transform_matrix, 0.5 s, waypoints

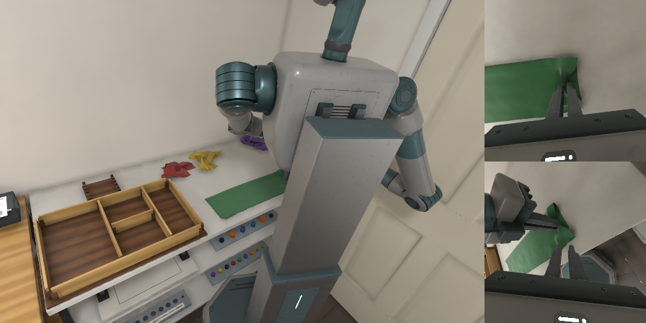R 387 -256 60, 30 51 -81, -25 -77 -58, 16. L 467 -189 8, 0 0 -100, 41 -91 0, 8. Base. Camera -587 392 855, 79 -24 -56, -21 -97 12
right matrix: 0.920 -0.253 0.300 0.387 -0.379 -0.773 0.509 -0.256 0.103 -0.581 -0.807 0.060; gripper: 0.016
left matrix: 0.910 0.415 -0.002 0.467 0.415 -0.910 0.001 -0.189 -0.002 -0.002 -1.000 0.008; gripper: 0.008
base: 0.000 0.000 0.000

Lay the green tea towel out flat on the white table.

right matrix: 0.920 -0.253 0.300 0.387 -0.379 -0.774 0.508 -0.256 0.104 -0.581 -0.807 0.060
left matrix: 0.907 0.421 0.006 0.471 0.421 -0.907 0.000 -0.199 0.005 0.002 -1.000 0.011; gripper: 0.045
